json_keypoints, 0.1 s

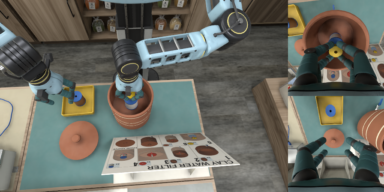R 440 -269 280, 0 0 -100, -1 100 0, 46, tips 19 -31 131, 19 32 131, -19 32 131, -19 -31 131. L 427 -34 246, 0 0 -100, 9 100 0, 4, tips 20 8 129, 19 -12 130, -19 -13 130, -19 11 130. Base. Camera 686 -19 818, -40 5 -92, 7 100 3
{"right": {"points": [439.3, -269.2, 399.7, 440.0, -301.8, 279.6, 439.6, -235.4, 279.9], "thumb": [18.8, -30.9, 131.2], "index": [18.6, 31.7, 130.8], "middle": [-18.6, 31.6, 131.0], "ring": [-18.6, -31.3, 130.9]}, "left": {"points": [427.2, -34.9, 366.2, 427.8, -22.7, 246.3, 425.6, -46.3, 246.2], "thumb": [19.9, 8.3, 129.1], "index": [18.6, -11.6, 129.6], "middle": [-18.6, -13.0, 130.0], "ring": [-18.6, 11.3, 130.4]}, "base": [0.0, 0.0, 0.000]}

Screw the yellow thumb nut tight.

{"right": {"points": [439.3, -269.0, 399.7, 440.0, -301.7, 279.6, 439.6, -235.4, 279.8], "thumb": [18.8, -31.5, 130.8], "index": [18.6, 31.8, 130.7], "middle": [-18.6, 31.4, 131.0], "ring": [-18.6, -31.1, 131.0]}, "left": {"points": [427.6, -34.2, 363.3, 428.1, -23.8, 243.3, 426.3, -43.7, 243.2], "thumb": [19.1, 1.1, 126.0], "index": [18.6, 0.9, 124.1], "middle": [-18.6, 1.0, 123.6], "ring": [-18.6, -3.1, 123.8]}, "base": [0.1, 0.0, 0.000]}
